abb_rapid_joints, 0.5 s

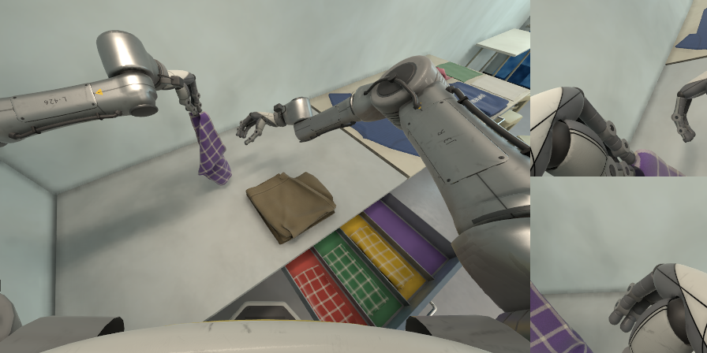R joints 89 26 -128 66 51 32 112, 723 83 1045, -41 65 -64, 85 53 0, 36, tips 14 24 134, 24 76 136, 7 77 135, -11 78 131. L joints 65 69 -60 123 51 -64 64, 670 213 1204, 12 -8 -99, -97 20 -13, 0, tips 17 -40 135, 25 -54 136, 6 -53 136, -11 -52 131. Torso joints 860. Base. Head 0 52. Camera 133 2 1551, 62 0 -79, 0 -100 0
T_ROB_R: MoveAbsJ [89.4,25.8,-128.1,65.9,51.1,32.2,111.7], vmax, fine, tool0;
T_ROB_R: g_MoveTo 36.1;
T_ROB_R: Set_thumb [14.3,24.4,134.0];
T_ROB_R: Set_index [24.4,76.5,135.5];
T_ROB_R: Set_middle [6.6,76.9,135.0];
T_ROB_R: Set_ring [-11.2,77.6,131.4];
T_ROB_L: MoveAbsJ [64.6,69.0,-60.0,122.6,50.9,-64.0,64.3], vmax, fine, tool0;
T_ROB_L: g_MoveTo 0.0;
T_ROB_L: Set_thumb [16.7,-40.0,135.0];
T_ROB_L: Set_index [25.0,-54.4,135.8];
T_ROB_L: Set_middle [6.1,-53.0,135.7];
T_ROB_L: Set_ring [-11.2,-51.6,131.4];
Set_torso [859.6];
Set_base [0.0,0.0,0.0];
Set_head [-0.1,51.6];

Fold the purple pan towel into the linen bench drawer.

T_ROB_R: MoveAbsJ [80.8,13.3,-129.6,39.3,45.5,50.1,126.1], vmax, fine, tool0;
T_ROB_R: g_MoveTo 36.3;
T_ROB_R: Set_thumb [14.2,24.2,134.0];
T_ROB_R: Set_middle [6.6,76.8,135.0];
T_ROB_L: MoveAbsJ [64.6,69.0,-60.0,122.7,50.8,-64.0,64.5], vmax, fine, tool0;
T_ROB_L: Set_thumb [18.7,-61.9,127.0];
T_ROB_L: Set_index [21.6,-42.0,130.7];
T_ROB_L: Set_middle [5.7,-46.3,132.2];
T_ROB_L: Set_ring [-11.2,-52.3,131.4];
Set_torso [860.6];
